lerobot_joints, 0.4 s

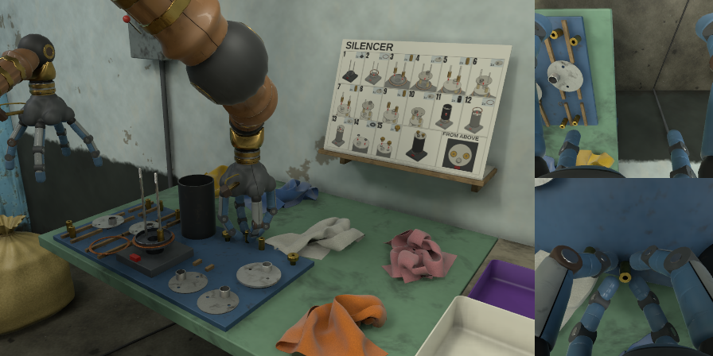R joints 25 48 -89 61 51 -72 -18, 711 -114 41, 0 0 -100, 50 87 0, 27, tips 0 -23 179, 23 0 179, 0 23 178, -23 0 178. L joints -12 2 31 112 -1 -113 -64, 511 380 172, 0 0 -100, -71 71 0, 195, tips 0 110 179, 110 0 179, 0 -110 179, -110 0 179. Torso joints 621. Base. Camera -64 -776 540, 74 58 -33, 61 -79 0
{"right_j1.pos": 25.2, "right_j2.pos": 47.8, "right_j3.pos": -88.5, "right_j4.pos": 60.9, "right_j5.pos": 51.2, "right_j6.pos": -72.0, "right_j7.pos": -18.4, "right_grip.pos": 14, "right_thumb_x.pos": 0.0, "right_thumb_y.pos": -23.3, "right_thumb_z.pos": 178.9, "right_index_x.pos": 23.1, "right_index_y.pos": 0.4, "right_index_z.pos": 178.7, "right_middle_x.pos": -0.2, "right_middle_y.pos": 23.3, "right_middle_z.pos": 178.5, "right_ring_x.pos": -22.6, "right_ring_y.pos": 0.0, "right_ring_z.pos": 178.4, "left_j1.pos": -12.1, "left_j2.pos": 1.5, "left_j3.pos": 30.7, "left_j4.pos": 111.8, "left_j5.pos": -0.6, "left_j6.pos": -113.0, "left_j7.pos": -63.9, "left_grip.pos": 100, "left_thumb_x.pos": 0.0, "left_thumb_y.pos": 109.7, "left_thumb_z.pos": 178.8, "left_index_x.pos": 109.8, "left_index_y.pos": 0.0, "left_index_z.pos": 178.8, "left_middle_x.pos": 0.0, "left_middle_y.pos": -109.8, "left_middle_z.pos": 178.8, "left_ring_x.pos": -109.8, "left_ring_y.pos": 0.0, "left_ring_z.pos": 178.8, "t1.pos": 620.8, "forward.pos": 0.0, "left.pos": 0.0, "turn_left.pos": 0.0}

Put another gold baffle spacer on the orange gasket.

{"right_j1.pos": 25.2, "right_j2.pos": 47.7, "right_j3.pos": -88.6, "right_j4.pos": 61.0, "right_j5.pos": 50.8, "right_j6.pos": -71.8, "right_j7.pos": -18.2, "right_grip.pos": 12, "right_thumb_x.pos": 0.0, "right_thumb_y.pos": -20.3, "right_thumb_z.pos": 178.9, "right_index_x.pos": 20.1, "right_index_y.pos": 0.3, "right_index_z.pos": 178.7, "right_middle_x.pos": -0.3, "right_middle_y.pos": 21.3, "right_middle_z.pos": 178.5, "right_ring_x.pos": -20.6, "right_ring_y.pos": 0.0, "right_ring_z.pos": 178.4, "left_j1.pos": -12.1, "left_j2.pos": 1.5, "left_j3.pos": 30.7, "left_j4.pos": 111.8, "left_j5.pos": -0.6, "left_j6.pos": -113.0, "left_j7.pos": -63.9, "left_grip.pos": 100, "left_thumb_x.pos": 0.0, "left_thumb_y.pos": 109.8, "left_thumb_z.pos": 178.8, "left_index_x.pos": 109.9, "left_index_y.pos": 0.0, "left_index_z.pos": 178.8, "left_middle_x.pos": 0.0, "left_middle_y.pos": -109.8, "left_middle_z.pos": 178.8, "left_ring_x.pos": -109.8, "left_ring_y.pos": 0.0, "left_ring_z.pos": 178.8, "t1.pos": 620.8, "forward.pos": 0.0, "left.pos": 0.0, "turn_left.pos": 0.0}
